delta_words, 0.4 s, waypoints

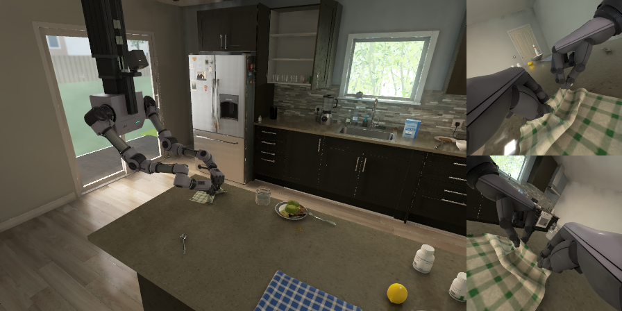R -134 797 1359, 40 89 24, 90 -43 11, 0, tips 14 41 125, 20 47 125, 5 50 126, -12 43 55, -28 40 51. L -110 802 1425, 4 89 -46, -59 39 71, 0, tips 14 -39 124, 21 -50 125, 5 -45 125, -12 -43 56, -28 -40 51. Base. Camera 852, 0 37 93, 100 0 0

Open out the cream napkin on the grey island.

R right 0t505532484i499486493m500483490r500500500l500500500 L right 0t505469485i499517492m500512492r500501501l500500500 B526500500
